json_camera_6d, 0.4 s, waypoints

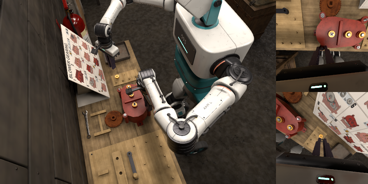R -148 -151 1139, 7 52 85, -75 -53 39, 12. L 55 75 1021, 7 53 85, -45 -74 50, 21. Base. Camera 1824, -7 -53 -85
{"right": {"position": [-0.148, -0.151, 1.139], "rotation": [-0.657, 0.664, -0.356, -0.751, -0.533, 0.391], "gripper": 0.012}, "left": {"position": [0.055, 0.075, 1.021], "rotation": [-0.892, 0.414, -0.182, -0.447, -0.742, 0.500], "gripper": 0.021}, "base": [0.000, 0.000, 0.000]}

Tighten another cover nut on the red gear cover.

{"right": {"position": [-0.148, -0.151, 1.139], "rotation": [-0.657, 0.664, -0.356, -0.751, -0.533, 0.391], "gripper": 0.000}, "left": {"position": [0.055, 0.075, 1.021], "rotation": [-0.520, 0.744, -0.419, -0.851, -0.410, 0.330], "gripper": 0.021}, "base": [0.000, 0.000, 0.000]}
